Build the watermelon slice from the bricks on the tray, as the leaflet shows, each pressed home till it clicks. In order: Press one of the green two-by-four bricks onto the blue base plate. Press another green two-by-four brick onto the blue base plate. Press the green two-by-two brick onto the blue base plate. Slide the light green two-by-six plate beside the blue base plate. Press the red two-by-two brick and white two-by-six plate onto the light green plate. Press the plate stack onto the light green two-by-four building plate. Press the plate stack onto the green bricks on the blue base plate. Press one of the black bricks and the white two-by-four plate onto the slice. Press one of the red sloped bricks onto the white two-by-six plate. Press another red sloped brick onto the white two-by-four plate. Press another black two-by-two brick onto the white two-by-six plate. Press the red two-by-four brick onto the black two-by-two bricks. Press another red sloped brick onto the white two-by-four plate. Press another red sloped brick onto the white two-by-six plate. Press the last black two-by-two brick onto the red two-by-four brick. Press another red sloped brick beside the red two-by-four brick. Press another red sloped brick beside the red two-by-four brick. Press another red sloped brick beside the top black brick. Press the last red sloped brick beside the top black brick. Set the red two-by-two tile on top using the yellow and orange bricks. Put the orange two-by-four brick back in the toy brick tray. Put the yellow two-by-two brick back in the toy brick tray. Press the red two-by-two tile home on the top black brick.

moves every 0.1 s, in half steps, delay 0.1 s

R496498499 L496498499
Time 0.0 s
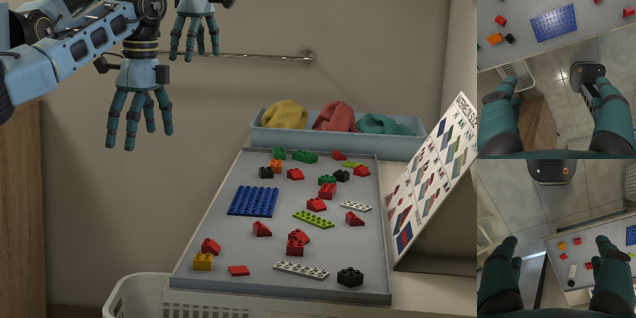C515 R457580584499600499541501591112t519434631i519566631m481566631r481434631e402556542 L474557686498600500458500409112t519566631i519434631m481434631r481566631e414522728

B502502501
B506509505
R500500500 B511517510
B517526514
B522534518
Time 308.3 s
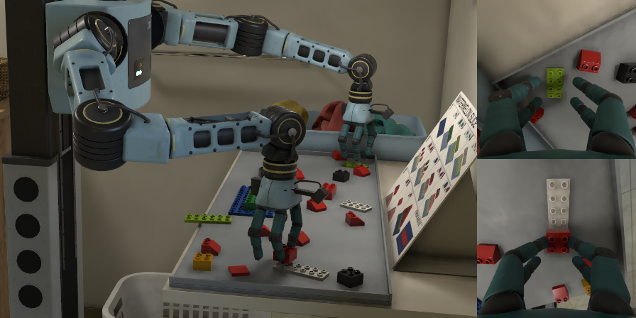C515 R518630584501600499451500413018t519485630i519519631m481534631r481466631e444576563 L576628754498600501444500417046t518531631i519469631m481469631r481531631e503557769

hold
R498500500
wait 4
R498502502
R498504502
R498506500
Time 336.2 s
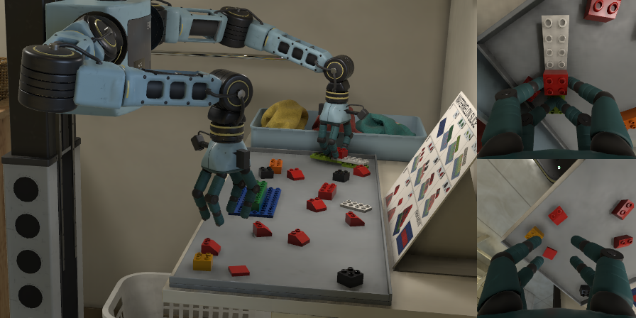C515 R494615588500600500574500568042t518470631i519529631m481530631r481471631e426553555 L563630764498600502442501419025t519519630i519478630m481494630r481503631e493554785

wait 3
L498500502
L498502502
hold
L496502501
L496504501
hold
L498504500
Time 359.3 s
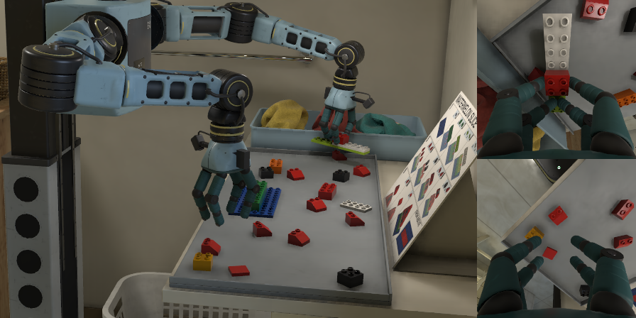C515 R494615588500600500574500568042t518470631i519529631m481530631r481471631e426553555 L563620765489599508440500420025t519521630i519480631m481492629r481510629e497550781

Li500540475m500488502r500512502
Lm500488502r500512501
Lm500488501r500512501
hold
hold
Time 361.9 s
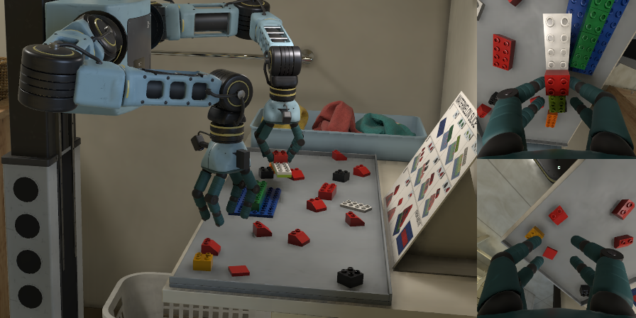C515 R494615588500600500574500568042t518470631i519529631m481530631r481471631e426552555 L523617697499599510400500496025t519521630i519481631m481473631r481530632e505546766

L439516405496534499500
L449524422498522500500
L462526442
L477520467498504500500
L488510485
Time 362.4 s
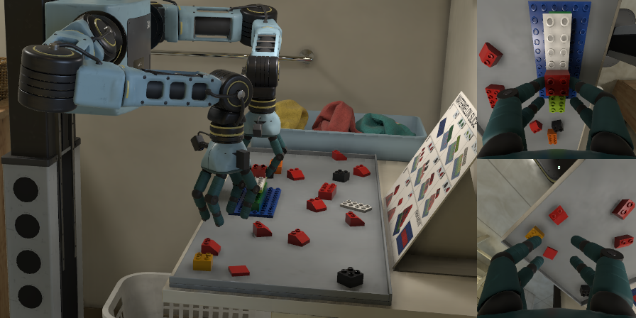C515 R494616588500600500574500568042t518470631i519529631m481530631r481471631e426552555 L513621680501600510401500515025t519521630i519481631m481473631r481530632e509549750

hold
R498498502
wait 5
L501500504
hold
hold
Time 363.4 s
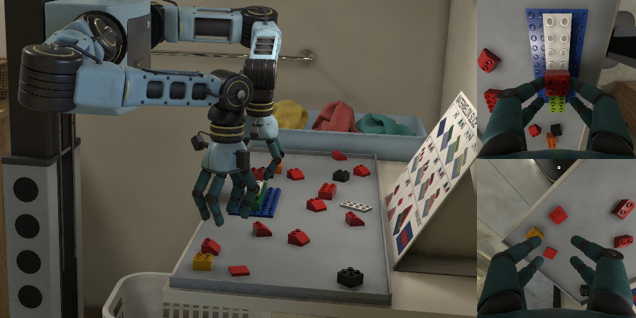C515 R494615588500600500574500568042t518470631i519529631m481530631r481471631e426552555 L512622678501600509401500515025t519521630i519481631m481473631r481530632e509550748

hold
L498502502
L498504502
L498508502
L500512502
L500512502
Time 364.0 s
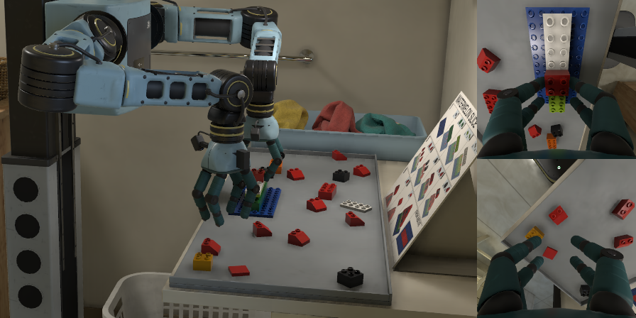C515 R494615588500600500574500568042t518470631i519529631m481530631r481471631e426552555 L512622679501600509401500515025t519521630i519481631m481473631r481530632e509550748

L498510502
hold
hold
hold
hold
hold
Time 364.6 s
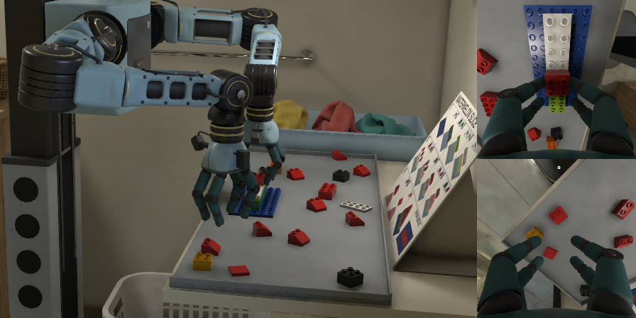C515 R494615588500600500574500568042t518470631i519529631m481530631r481471631e426552555 L512624679501600509401500515025t519521630i519481631m481473631r481530632e509551748

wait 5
L498498500498502500500
L498500500
hold
L500500502500500500500
L500500502
L498502502
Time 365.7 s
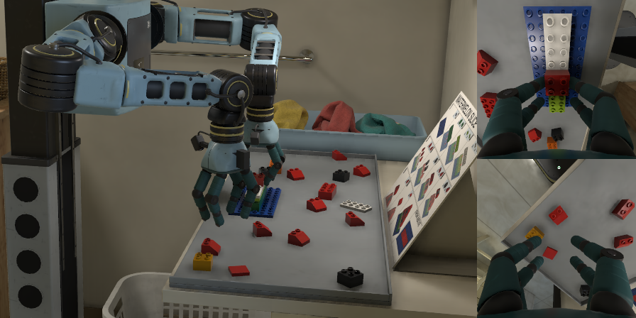C515 R494615588500600500574500568042t518470631i519529631m481530631r481471631e426552555 L512625678501600508401500516025t519521630i519481631m481473631r481530632e509551748

L498502502
L498502502
L498504502
hold
L500504502
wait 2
L498504502
hold
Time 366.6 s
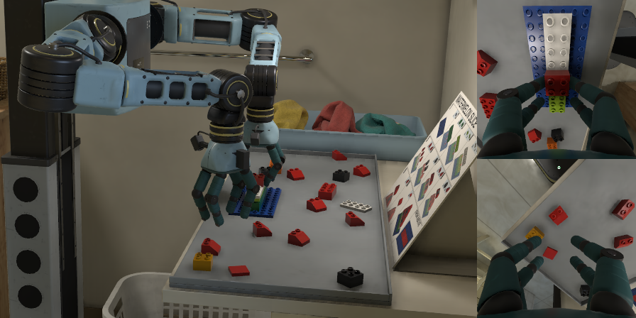C515 R494615588500600500574500568042t518470631i519529631m481530631r481471631e426553555 L512625678501600508401500516025t519521630i519481630m481473631r481530632e509552748

hold
hold
hold
L498508502
L498510502
L498512502
L500514502
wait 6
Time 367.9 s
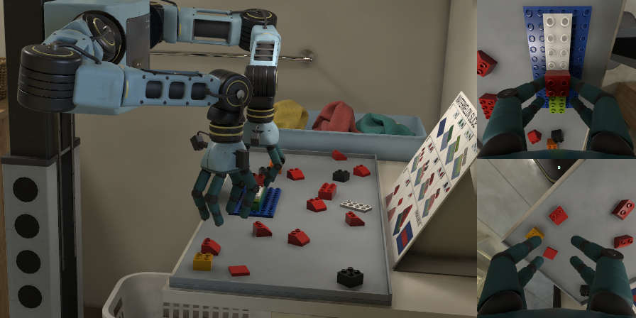C515 R494615588500600500574500568042t518470631i519529631m481530631r481471631e426553555 L512625678501600507401500516025t519521630i519481630m481473631r481530632e509552749

hold
L498516502
L498520502
L498522502e501502492
L498526502
L498528502
L498524502
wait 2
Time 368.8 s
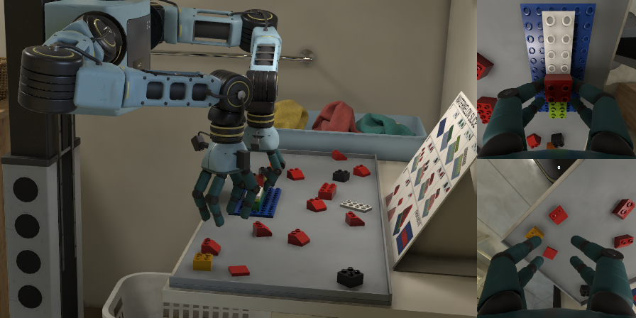C515 R494616588500600500574500568042t518470631i519529631m481530631r481471631e426553555 L512628678501600507401500515021t519520630i519483629m481473631r481530632e509552748

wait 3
L498508502t500487496i500521491m500498500
L498504502t499500500i500499500m500499500
L498502502t500502500i500498500m500498500r500502500
L499500504t500504500i500496500m500496500r500505500
L499498504m500498500r500502500
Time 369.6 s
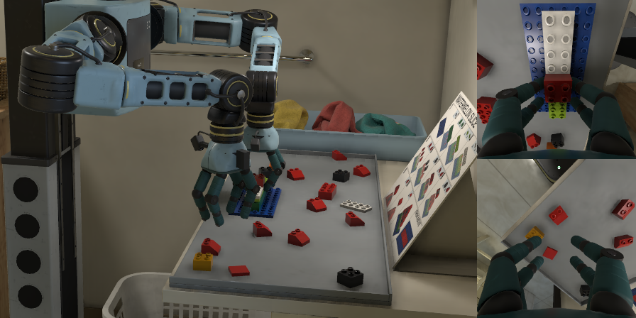C515 R494615588500600500574500568042t518470631i519529631m481530631r481471631e426553555 L512628678501600508401500515026t519523630i519481629m481472631r481531632e509552748

Lr500499500
L498494502t500503500i500496500r500497500
L498492502i500494501m500501500r500497500
L498488502t500503501i500494502
L498484502t500502501i500495502
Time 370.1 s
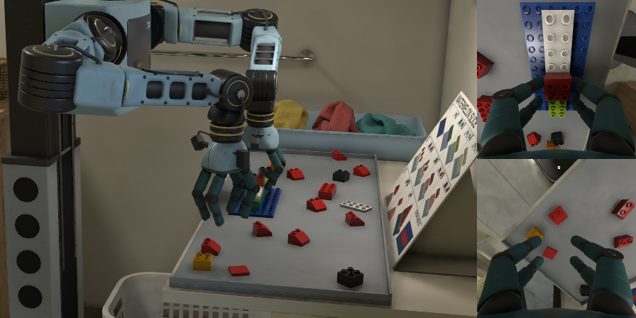C515 R494615588500600500574500568042t518470631i519529631m481530631r481471631e426553555 L512627678501600508401500516035t519527630i519476630m481470631r481531632e509552748

L498474502t500502501
L498466502i500498500r500499499
L496462503496498501500
L496462503490498501500
L496466503490498501500
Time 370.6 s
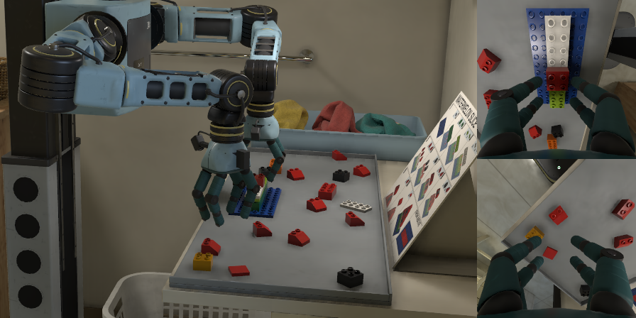C515 R494615588500600500574500568042t518470631i519529631m481530631r481471631e426553555 L512621679501600507401500515041t519529631i519472631m481471631r481529631e509549749

L499472504490498503500
hold
hold
hold
hold
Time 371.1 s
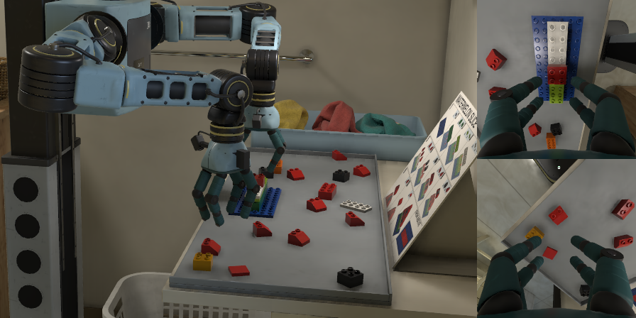C515 R494615588500600500574500568042t518470631i519529631m481530631r481471631e426553555 L512617679500600502401499514042t519529631i519471631m481471631r481529631e509548753

Lt500494500i500506500m500507500r500495500
Lt500488500i500512500m500513500r500488500
Lt500488500m500513500
Lt500487500i500512500m500513500r500488500
Lt500494500i500505500m500506500r500490500
Lt500495500i500505500m500506500r500495500
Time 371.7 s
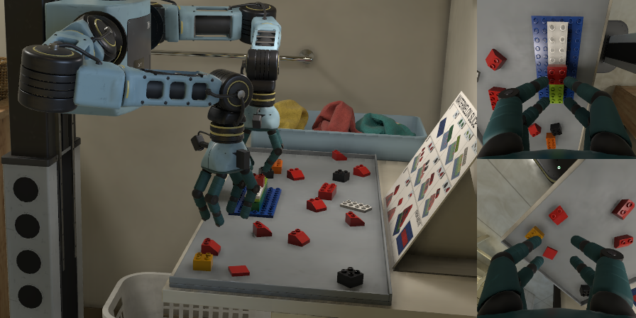C515 R494615588500600500574500568042t518470631i519529631m481530631r481471631e426553555 L512617679500600502401499514018t519516631i519482631m481483632r481518631e509548753

Li500504500r500495500
Lt500494498i500507498m500508497r500495498
Lt500499500i500503500m500501500r500498500
Li500501500
L498502502m500498501
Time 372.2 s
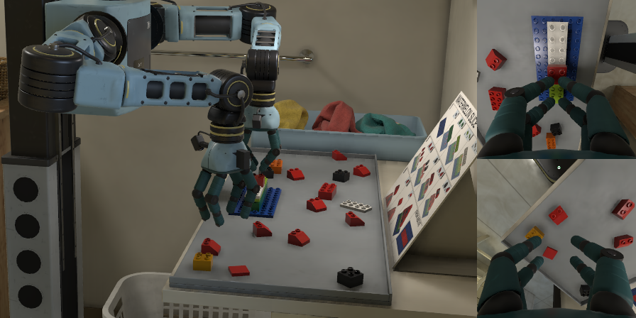C515 R494615588500600500574500568042t518470631i519529631m481530631r481471631e426553555 L512617679500600502401499514004t519510631i519490630m481491630r481510630e509548753

L498504502
L498508502
L498508502
L498510502
L498510502
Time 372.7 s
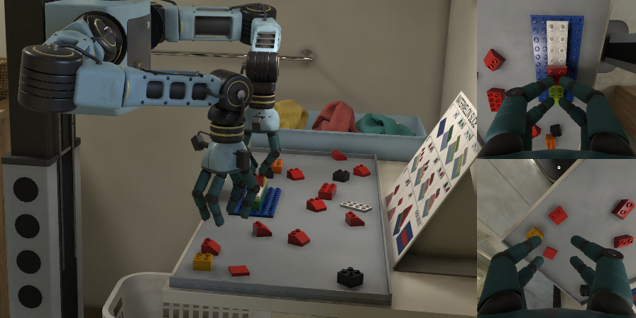C515 R494615588500600500574500568042t518470631i519529631m481530631r481471631e426553555 L512619679499600502401499514006t519511631i519489631m481489631r481511631e509548753

L500510502
L500512502
L500510502
L498514502
L498516502i500500501
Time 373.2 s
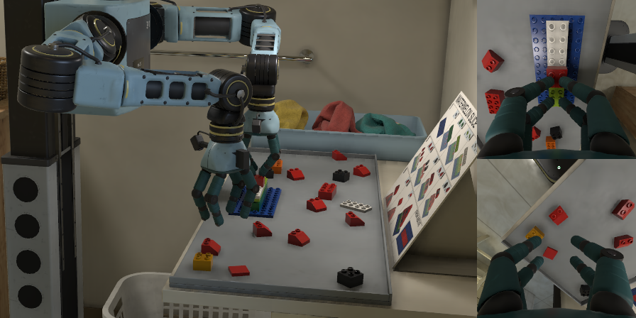C515 R494615588500600500574500568042t518470631i519529631m481530631r481471631e426553555 L512620679500600501401499514006t519511631i519489631m481489631r481511631e509549753

L500518502
L500522502
L500526502
L498528502
L498532502
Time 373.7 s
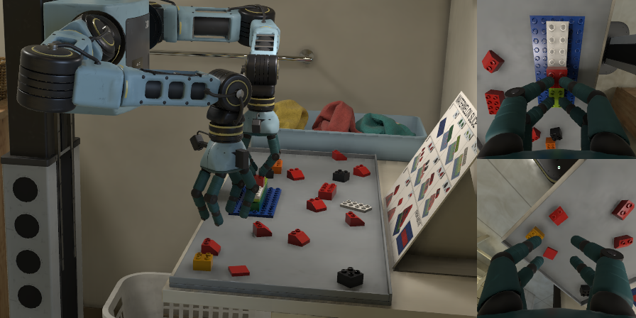C515 R494615588500600500574500568042t518470631i519529631m481530631r481471631e426553555 L512620678500600500401500514006t519511631i519489631m481489631r481511631e509550753

L498534502t500500501
hold
L500532502
Lt500499500i500502500m500504499r500496499
Lt500496499i500507498m500509497r500492497
Lt500493498i500511496m500513495r500488495
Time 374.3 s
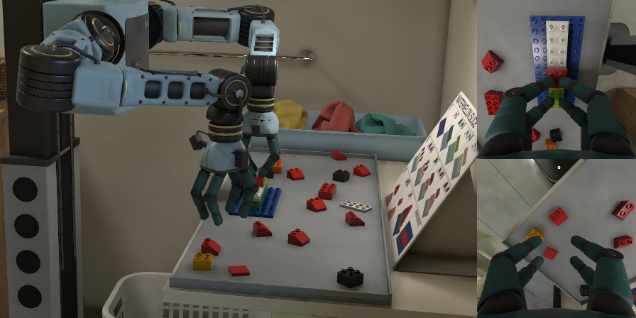C515 R494615588500600500573500568042t518470631i519529631m481530631r481471631e426553555 L512621679500600499401500514006t518511630i519489630m481490631r481511631e509550753

Lt500491497i500513495m500513494r500488494
Li500515494m500512493r500488494
hold
Lt500490496i500516493m500512493
Lt500488495i500518492m500514492r500485492
Lt500487495i500520491m500516491r500483491
L500532502t500484494i500523489m500519489r500480489
L498536502t500482492i500526486m500522486r500478486
L498538502r500478486
hold
Li500527486m500523485r500478486
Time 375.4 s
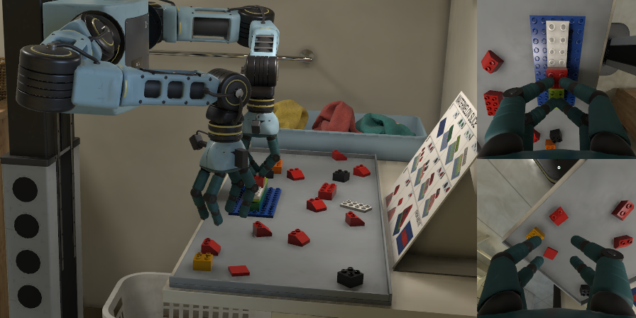C515 R494615588500600500574500568042t518470631i519529631m481530631r481471631e426553555 L512621679500600499401500514006t518511629i519489629m481495629r481505629e509550753

L500538502t500482492i500528485m500524484r500477485
Lt500481492i500529485r500476485
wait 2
L500530502t500476487i500536477m500531476r500469477
L500524502t500475486i500537475m500533474r500468475
L500516502i500538474
L500508502
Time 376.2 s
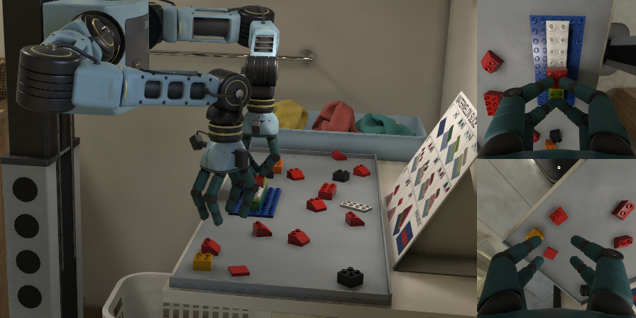C515 R494615588500600500574500568042t518470631i519529631m481530631r481471631e426553555 L512621679500600499401500514006t518511629i519489629m481495629r481505629e509550754

L500500502
L498494502
L499490504
L497486508
L498484516
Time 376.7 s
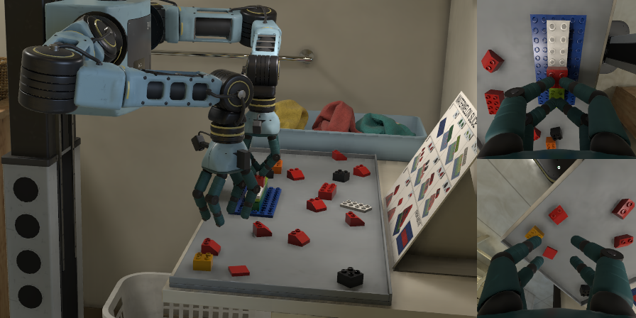C515 R495615588500600500574500568042t518470631i519529631m481530631r481471631e426553555 L512620679499600501401499514006t518511629i519490630m481496629r481505629e509550753

L501488524t500475486i500536474m500532475r500469476
L504492530i500536475m500531476r500470477
L504498534
L504504534t500477487i500535476m500530477r500471478
L502510530
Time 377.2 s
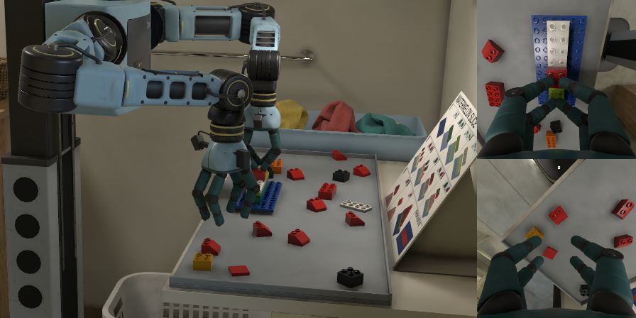C515 R494615588500600500574500568042t518470631i519529631m481530631r481471631e426553555 L513618684500600502401499514006t518510629i519489630m481495629r481505629e508548757

L501520520t500478488i500534477m500529479r500472480
L499528510
L499528504
L501526504t500478488i500532479m500528480r500473481
hold
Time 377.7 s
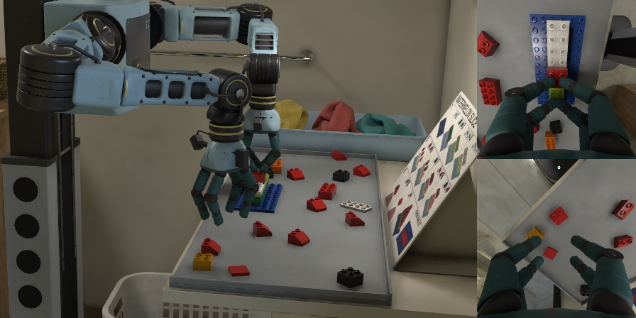C515 R494615588500600500574500568042t518470631i519529631m481530631r481471631e426553555 L513621687500600501401500514006t518511630i519490630m481495629r481505629e507549760

hold
L501526504t500477488r500472480
Lt500476487i500534477m500530478r500471479
Lt500475487i500534476m500531477r500470478
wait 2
L500520502
L500514502
L500508502
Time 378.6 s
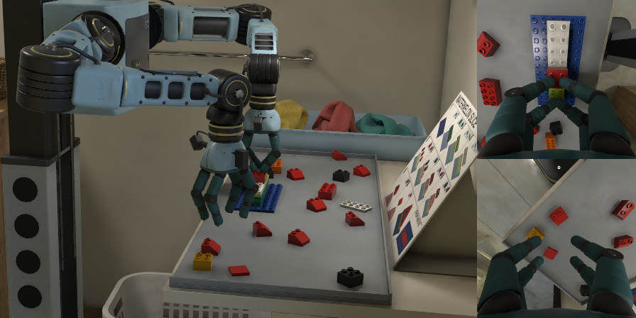C515 R494615588500600500574500568042t518470631i519529631m481530631r481471631e426553555 L513621687500600500401500514006t518512629i519490630m481495629r481505629e507550761

L500504502
L500502500
L499502496
L498502488t500476487i500534477m500530478r500471479
L497502480
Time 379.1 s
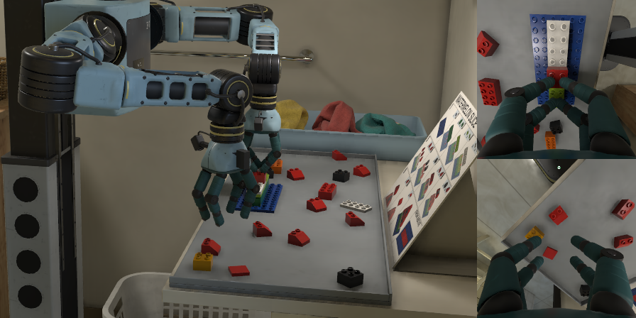C515 R494615588500600500574500568042t518470631i519529631m481530631r481471631e426553555 L513621687499600501401499514006t518512630i519490630m481495629r481505629e507550760

L496502472i500533478m500529479r500472480
L494502469
L494502471t500477488i500532479m500528480
L495502474
L495502480
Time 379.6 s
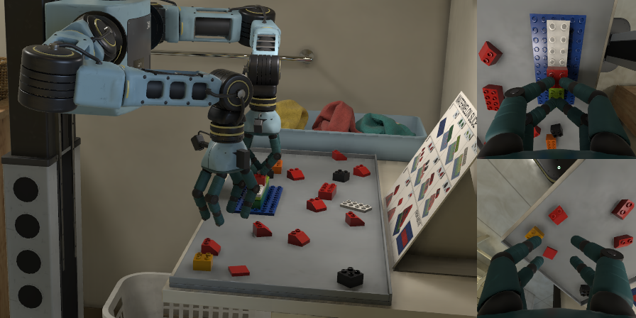C515 R494615588500600500574500568042t518470631i519529631m481530631r481471631e426553555 L513620682500600502401499514006t518511630i519490630m481495629r481505629e508550755

L496502484t500478488r500473481
Li500531480m500527481
Lt500478489r500474482
hold
hold
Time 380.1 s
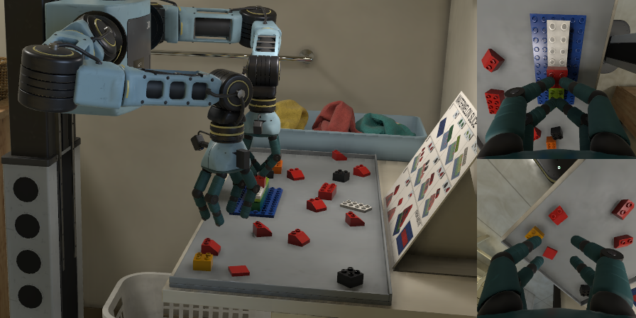C515 R494615588500600500574500568042t518470631i519529631m481530631r481471631e426553555 L513620679500600502401499514006t518511630i519490630m481495629r481505629e509550753

Lt500479489i500530481m500526482
L496500499t500486493i500522487m500518488r500483489
L496498499t500499498i500504497m500499498r500501498
L496496499t500509501i500491501m500485502r500514502
L498492500t500511501i500488501m500484502r500515502
L498488502t500511502i500486502r500513503
L498488502t500505501i500493501
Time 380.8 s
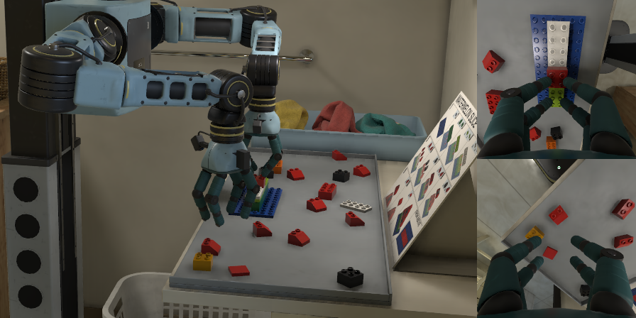C515 R494615588500600500574500568042t518470631i519529631m481530631r481471631e426553555 L512620678500600502401499514020t518519630i519483630m481484630r481516630e509550752

L498486502t500501501
L498486502t500499500i500501500
L498488502
L498492502
hold
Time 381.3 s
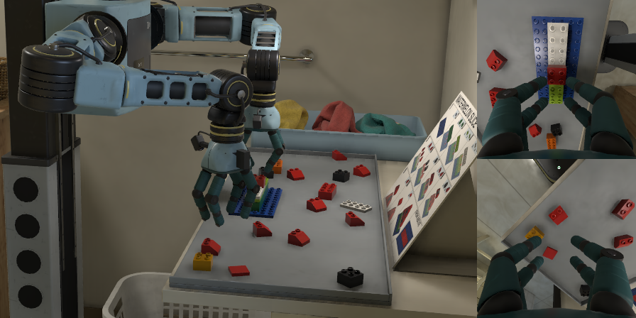C515 R494615588500600500574500568042t518470631i519529631m481530631r481471631e426553555 L512617678500600502401499514027t518521631i519479631m481479631r481520631e509549753

hold
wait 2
L499500506t500495500i500505500m500509500r500495500
L500500514500502498500
L503500524t500495500m500504500r500495500
Re502504500 L504500530t500495500i500505500m500504500r500495500e495492525
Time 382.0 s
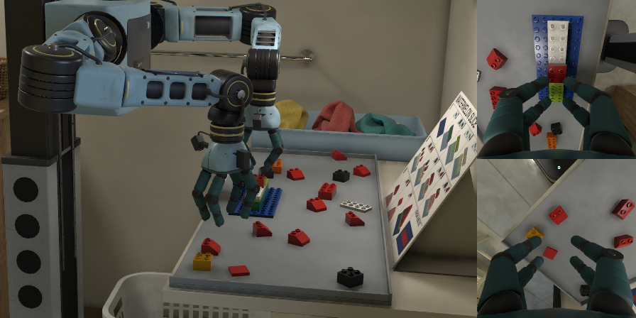C515 R494615588500600500574500568042t518470631i519529631m481530631r481471631e426553555 L513617679500600502401500514019t518517631i519483631m481485631r481517631e509549753

L504502534500502500500t500495500i500505500r500495500
L502504534t500498500i500502500m500501500r500498500
L502510528t500494497i500510496m500510496r500490496
L501518520t500499500i500501500m500501500r500499500
L500526512t500494498i500509497m500509497r500490497
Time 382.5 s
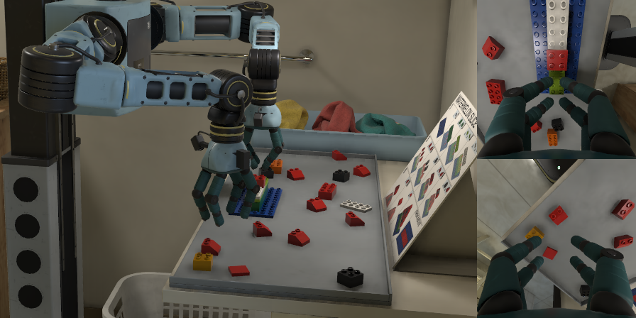C515 R494615588500600500574500568042t518470631i519529631m481530631r481471631e426553555 L514618685500600502401500515005t518511630i519489630m481490630r481510630e507548759

L499530506t500491496i500514494m500513494r500486493
L499528504t500488495i500517492m500516492r500483491
L500522502t500504502i500495502m500495502r500505502
L498516502i500493503
L498514502
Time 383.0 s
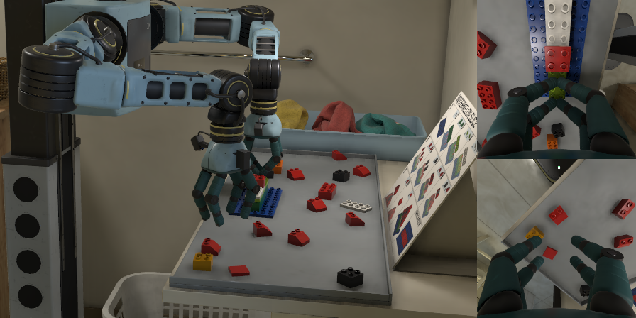C515 R494615588500600500574500568042t518470631i519529631m481530631r481471631e426553555 L514624686500600502401500515000t518508630i519494629m481493629r481507629e507550759

L498512502
L498512502
L498512502r500501500
L498514502
L500516502r500502501
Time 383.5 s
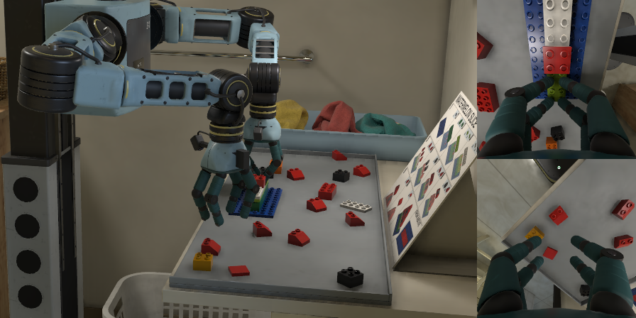C515 R494615588500600500574500568042t518470631i519529631m481530631r481471631e426553555 L514626686500600502401500515007t518511631i519489631m481488631r481510630e507551759

L500518502r500503502
L500520502
L500520502t501500500r500504503
L500524502m500501501
L500526502
